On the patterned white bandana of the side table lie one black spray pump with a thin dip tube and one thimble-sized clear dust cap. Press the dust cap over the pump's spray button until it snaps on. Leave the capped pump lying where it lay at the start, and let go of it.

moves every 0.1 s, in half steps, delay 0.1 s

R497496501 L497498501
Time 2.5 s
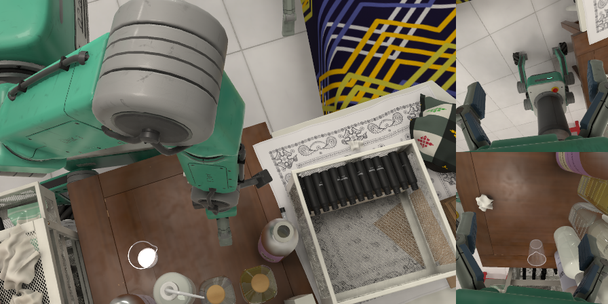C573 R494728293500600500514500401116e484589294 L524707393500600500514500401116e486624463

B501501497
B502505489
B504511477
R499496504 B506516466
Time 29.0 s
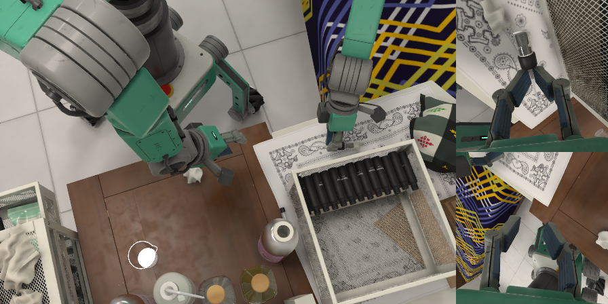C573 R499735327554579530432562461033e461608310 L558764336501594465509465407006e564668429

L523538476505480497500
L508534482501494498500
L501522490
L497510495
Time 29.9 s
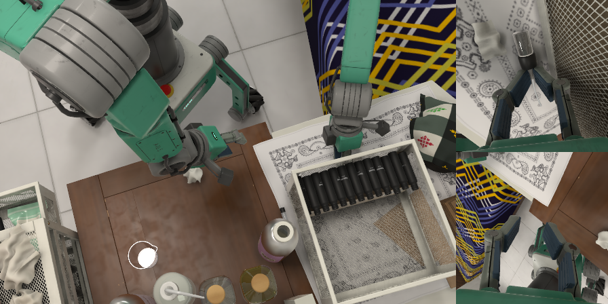C573 R499735327554579530432562461033e461608310 L563773331507595469521468408007e557676420

hold
hold
L499498502
hold
hold
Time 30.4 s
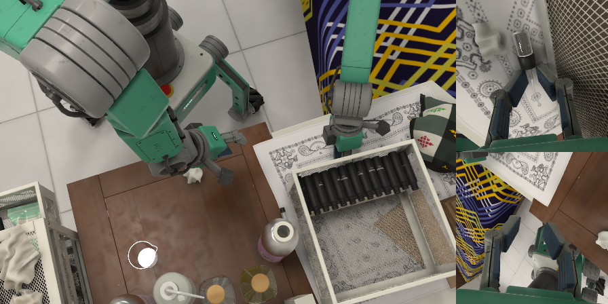C573 R499735327554579530432562461033e461608310 L563773331507595469521468408015e557676420

hold
L497480508
L496462513500500500505
L496444520
L493434527500500500509
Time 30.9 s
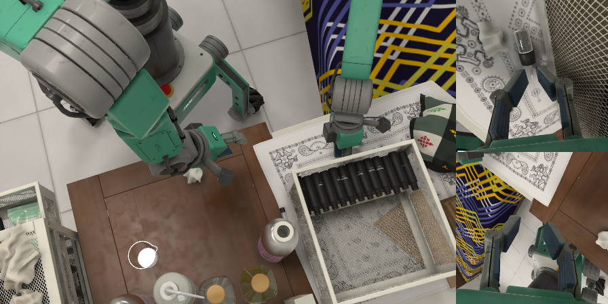C573 R499735327554579530432562461033e461608310 L563768332507595469521468408015e560670422

L492428531
L491430535500500500505
L491440533
L493452529500500500503
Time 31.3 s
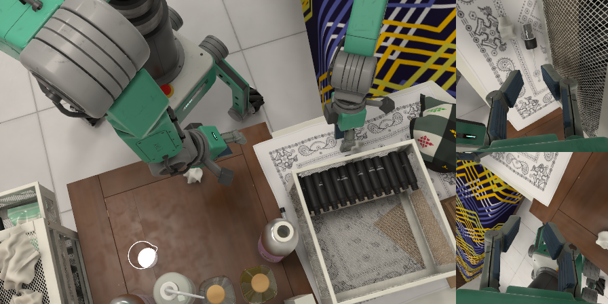C573 R499735327554579530432562461033e461608310 L561755338508595468521467408029e565660428

L493464521
L495474515
hold
hold
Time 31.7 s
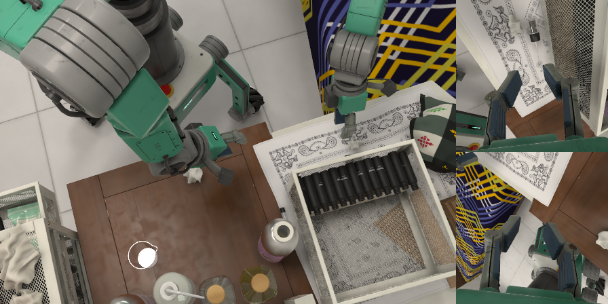C573 R499735327554579530432562461033e461608310 L560747343508594468521467408032e567653433

hold
hold
hold
hold
